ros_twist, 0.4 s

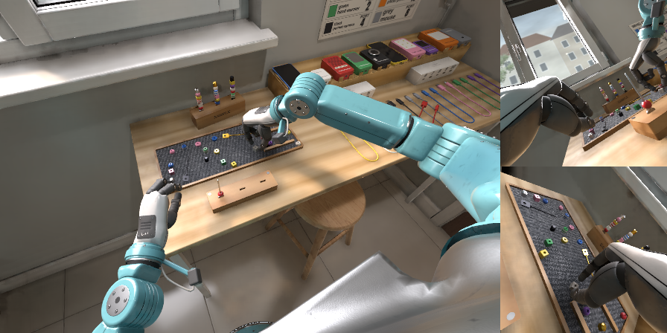R 547 -269 33, 0 0 -100, 92 39 0, 8, tips 15 30 124, 15 64 126, 7 44 74. L 485 -26 59, 64 -49 -59, -60 15 -78, 2, tips 15 -38 124, 21 -55 125, 4 -56 125. Base. Camera 166 -36 523, 52 -29 -80, -49 -87 0

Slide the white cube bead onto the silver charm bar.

right_twist: {linear: {x: 0.001, y: 0.000, z: -0.011}, angular: {x: 0.00, y: 0.01, z: 0.00}}
right_gripper: {position: 0.008}
right_thumb: {thumb_x: 0.000, thumb_y: 0.000, thumb_z: 0.000}
right_index: {index_x: 0.000, index_y: 0.000, index_z: 0.000}
right_middle: {middle_x: 0.000, middle_y: 0.000, middle_z: 0.000}
left_twist: {linear: {x: 0.000, y: 0.000, z: 0.000}, angular: {x: 0.00, y: 0.00, z: 0.00}}
left_gripper: {position: 0.002}
left_thumb: {thumb_x: 0.000, thumb_y: 0.000, thumb_z: 0.000}
left_index: {index_x: 0.000, index_y: 0.000, index_z: 0.000}
left_middle: {middle_x: 0.000, middle_y: 0.000, middle_z: 0.000}
cmd_vel: {linear: {x: 0.000, y: 0.000}, angular: {z: 0.000}}
